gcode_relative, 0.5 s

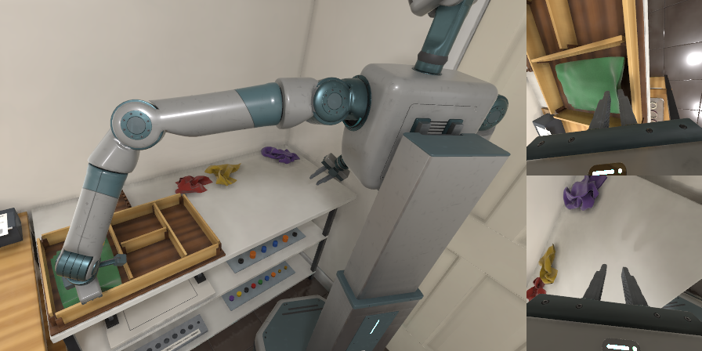R 494 -28 79, 47 33 -82, -43 -72 -54, 34. L 25 859 53, 40 18 -90, -82 -38 -44, 17. Base. Camera -566 563 855, 79 -24 -56, -21 -97 12

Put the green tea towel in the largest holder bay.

T2 G91 G1 X15.4 Y6.5 Z35.2
